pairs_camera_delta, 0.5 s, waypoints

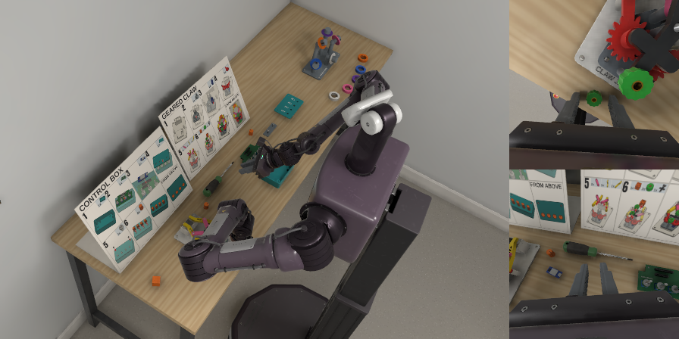R -41 -4 1964, -77 24 59, 23 -75 62, 19. L -63 298 1856, -13 60 79, 4 -79 61, 47. Base. Camera 1674, 13 -60 -79

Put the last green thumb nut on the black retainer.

R: position x=+0 y=+0 z=+0 | L: position x=-1 y=+2 z=+3 grip=-40 | base forward=+0 left=+0 turn_left=+0.0
